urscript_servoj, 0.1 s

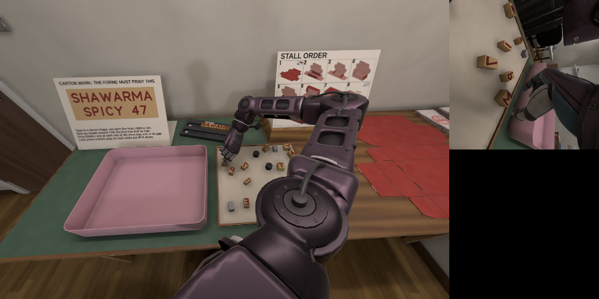R joints 76 92 -94 100 136 -75 -144, 339 -344 66, 40 31 -86, -61 79 0, 26, tips 13 12 104, 13 66 105, 5 36 62, -8 34 55, -18 33 50. Torso joints 605. Base. Head -49 49. Camera 101 -63 523, 43 -50 -75, -76 -65 0
servoj([1.3278, 1.6046, -1.6458, 1.7371, 2.3691, -1.3009, -2.5211])
rq_move(172)
set_thumb([0.013, 0.012, 0.104])
set_index([0.013, 0.066, 0.105])
set_middle([0.005, 0.036, 0.062])
set_ring([-0.008, 0.034, 0.055])
set_little([-0.018, 0.033, 0.050])
set_torso([0.605])
set_base([0.000, 0.000, 0.0000])
set_head([-0.8596, 0.8488])

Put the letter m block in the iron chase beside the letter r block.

servoj([1.3039, 1.5842, -1.6658, 1.7158, 2.3738, -1.2716, -2.5543])
set_index([0.013, 0.067, 0.105])
set_little([-0.018, 0.033, 0.049])
set_base([0.000, 0.000, 0.0003])
set_head([-0.8578, 0.8488])
